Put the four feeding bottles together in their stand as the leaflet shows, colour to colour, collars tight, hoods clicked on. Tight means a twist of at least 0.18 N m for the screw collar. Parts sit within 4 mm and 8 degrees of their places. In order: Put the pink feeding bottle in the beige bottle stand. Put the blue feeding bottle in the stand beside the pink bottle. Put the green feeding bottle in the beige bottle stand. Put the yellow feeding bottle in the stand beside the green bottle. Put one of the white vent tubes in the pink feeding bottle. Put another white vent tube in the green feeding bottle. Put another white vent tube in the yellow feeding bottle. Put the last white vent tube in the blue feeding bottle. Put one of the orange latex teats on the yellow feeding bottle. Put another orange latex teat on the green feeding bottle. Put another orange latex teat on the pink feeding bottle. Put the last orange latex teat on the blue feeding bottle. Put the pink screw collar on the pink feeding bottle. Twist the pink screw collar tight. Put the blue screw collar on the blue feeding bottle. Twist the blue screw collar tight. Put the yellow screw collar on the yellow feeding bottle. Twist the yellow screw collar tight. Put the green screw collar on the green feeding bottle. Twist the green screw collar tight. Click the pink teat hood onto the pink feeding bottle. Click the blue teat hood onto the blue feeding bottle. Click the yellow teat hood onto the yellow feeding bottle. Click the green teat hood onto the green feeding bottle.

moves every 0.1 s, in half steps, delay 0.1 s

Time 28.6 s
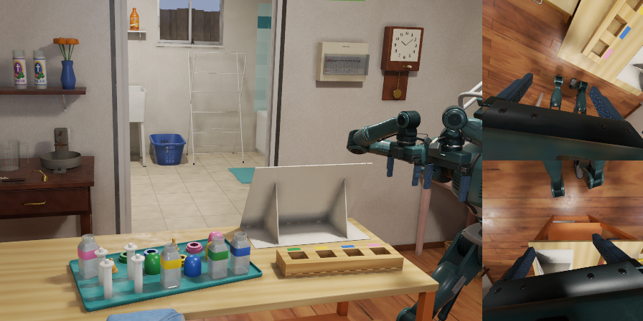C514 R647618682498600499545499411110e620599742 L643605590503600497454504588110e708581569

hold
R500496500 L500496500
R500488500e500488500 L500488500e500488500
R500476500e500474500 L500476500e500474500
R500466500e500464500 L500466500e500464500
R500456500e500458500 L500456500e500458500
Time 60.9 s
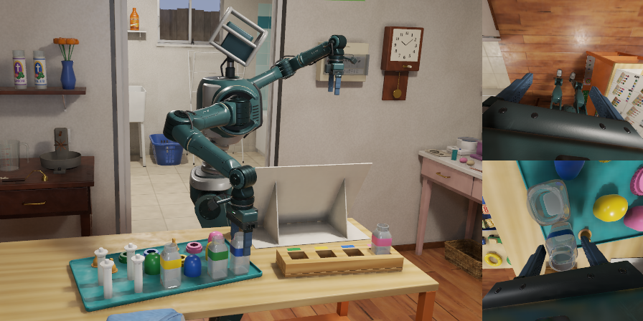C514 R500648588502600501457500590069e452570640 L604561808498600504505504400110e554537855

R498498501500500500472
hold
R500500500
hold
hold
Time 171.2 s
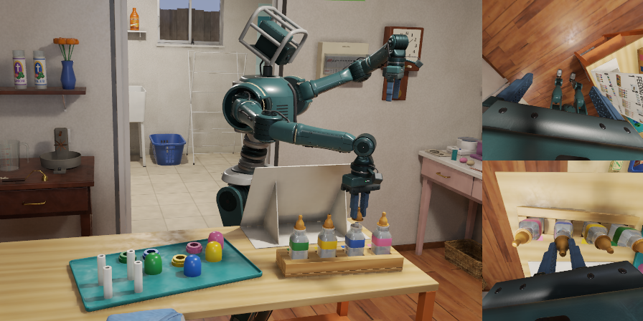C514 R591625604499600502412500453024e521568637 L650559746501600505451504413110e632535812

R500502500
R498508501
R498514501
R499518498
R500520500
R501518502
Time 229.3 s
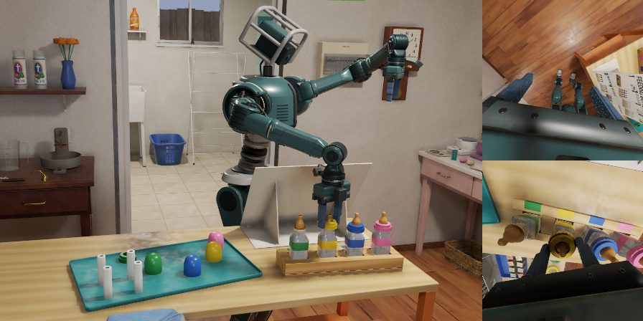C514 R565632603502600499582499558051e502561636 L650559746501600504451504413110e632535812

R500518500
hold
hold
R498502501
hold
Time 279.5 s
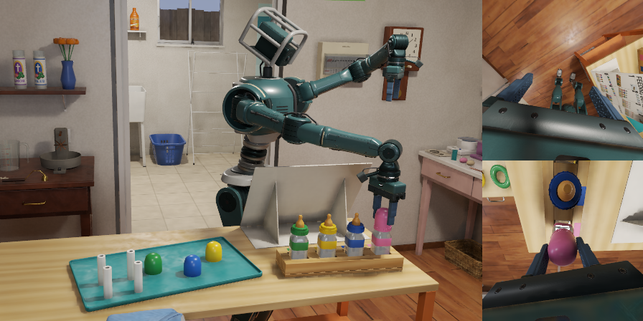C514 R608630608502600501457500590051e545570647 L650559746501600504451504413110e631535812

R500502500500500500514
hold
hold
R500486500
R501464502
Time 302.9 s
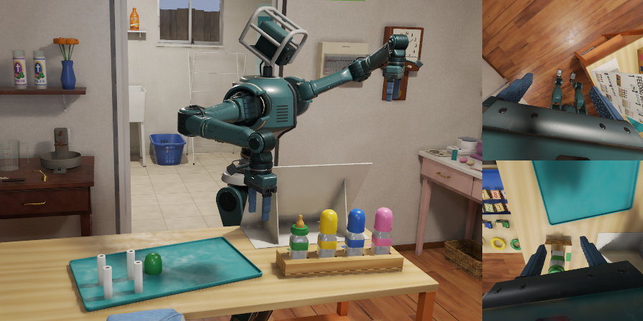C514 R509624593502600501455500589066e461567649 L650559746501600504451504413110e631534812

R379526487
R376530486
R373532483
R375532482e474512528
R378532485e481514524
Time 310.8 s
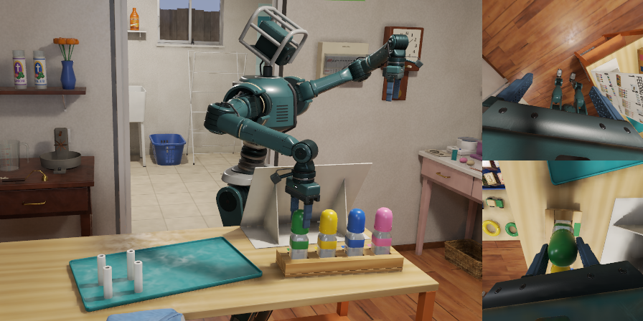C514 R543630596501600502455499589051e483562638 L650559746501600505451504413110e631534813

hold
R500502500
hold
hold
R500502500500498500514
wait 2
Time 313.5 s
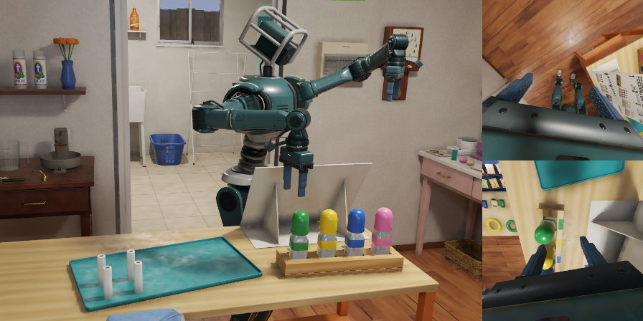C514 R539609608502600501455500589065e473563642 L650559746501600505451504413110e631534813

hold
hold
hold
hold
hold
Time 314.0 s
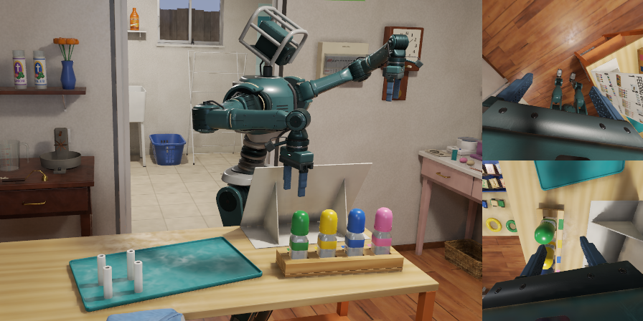C514 R539609608502600501455500589065e473563642 L650559746501600505451504413110e631534813

done
